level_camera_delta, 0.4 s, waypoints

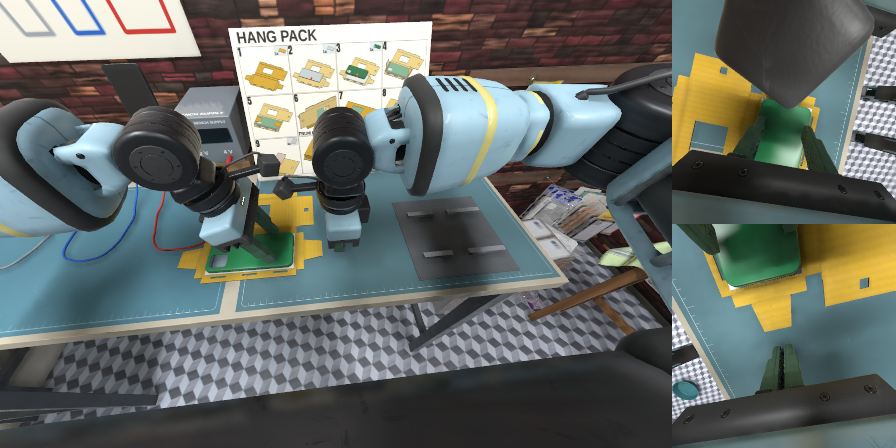R 6 362 236, 0 100 0, -10 0 99, 4. L -119 339 224, 34 94 3, 11 0 -99, 50. Base. Head -6 52. Camera 374, 0 79 62, 100 0 0

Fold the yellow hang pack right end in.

R496496500500500500537 L495500500 B500500500
